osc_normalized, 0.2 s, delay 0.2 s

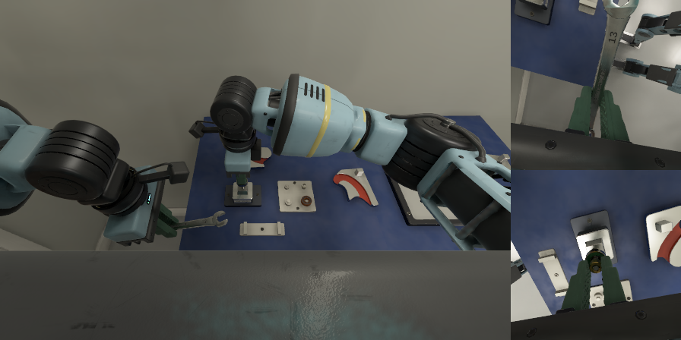R 423 33 102, 0 0 -100, 100 -1 0, 15. L 278 160 143, 1 -21 -98, -100 -7 0, 12. Base. Head 0 54. Camera 114 0 551, 59 0 -81, 0 -100 0

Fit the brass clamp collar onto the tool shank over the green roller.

[0.000, 0.000, -0.017, 0.000, 0.000, 0.000, 0.84, 0.000, 0.000, 0.000, 0.000, 0.000, 0.000, 1.00, 0.000, 0.000, 0.000, 0.000, 0.000]
